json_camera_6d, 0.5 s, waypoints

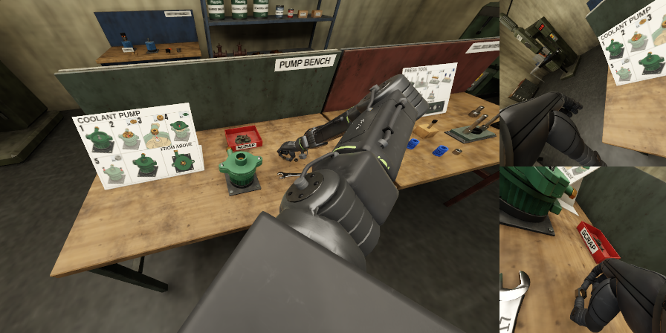R 168 -39 812, -5 64 77, -78 -51 36, 6, tips 15 25 90, 15 51 92, 6 37 54, -8 34 49, -18 33 44. L -477 108 298, 0 68 74, 83 42 -38, 81, tips 13 10 103, 18 -89 104, 3 -90 105, -11 -90 102, -24 -88 86. Base. Head -56 48. Camera 598, 0 -67 -74
{"right": {"position": [0.168, -0.039, 0.812], "rotation": [-0.620, 0.583, -0.525, -0.783, -0.506, 0.362], "gripper": 0.006, "thumb": [0.015, 0.025, 0.090], "index": [0.015, 0.051, 0.092], "middle": [0.006, 0.037, 0.054], "ring": [-0.008, 0.034, 0.049], "little": [-0.018, 0.033, 0.044]}, "left": {"position": [-0.477, 0.108, 0.298], "rotation": [0.565, -0.609, 0.557, 0.825, 0.417, -0.381], "gripper": 0.081, "thumb": [0.013, 0.010, 0.103], "index": [0.018, -0.089, 0.104], "middle": [0.003, -0.090, 0.105], "ring": [-0.011, -0.090, 0.102], "little": [-0.024, -0.088, 0.086]}, "base": [0.000, 0.000, 0.000], "head": [-0.970, 0.830]}

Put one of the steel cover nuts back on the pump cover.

{"right": {"position": [0.140, -0.101, 0.721], "rotation": [-0.275, 0.710, -0.648, -0.959, -0.250, 0.133], "gripper": 0.000, "thumb": [0.015, 0.033, 0.087], "index": [0.016, 0.044, 0.088], "middle": [0.006, 0.038, 0.053], "ring": [-0.008, 0.035, 0.048], "little": [-0.018, 0.034, 0.043]}, "left": {"position": [-0.477, 0.108, 0.298], "rotation": [0.565, -0.609, 0.557, 0.825, 0.416, -0.382], "gripper": 0.081, "thumb": [0.013, 0.010, 0.103], "index": [0.018, -0.089, 0.104], "middle": [0.003, -0.090, 0.105], "ring": [-0.011, -0.090, 0.102], "little": [-0.024, -0.088, 0.086]}, "base": [0.000, 0.000, 0.000], "head": [-0.969, 0.830]}
